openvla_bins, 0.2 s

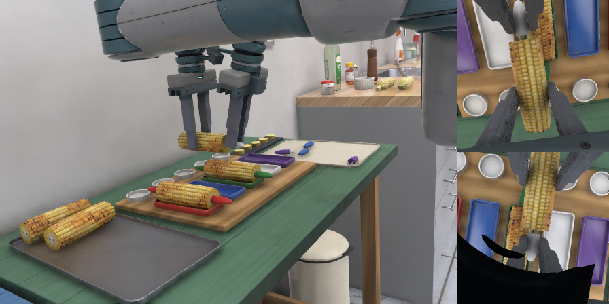R 15 -26 947, -13 91 39, 57 -26 78, 18. L -69 -28 1007, 9 96 25, -57 26 -78, 44. Base. Camera 321, -10 -96 -25

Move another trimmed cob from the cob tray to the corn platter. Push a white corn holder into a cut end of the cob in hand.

123 128 132 131 128 132 0 128 128 128 128 128 128 68 128 128 128
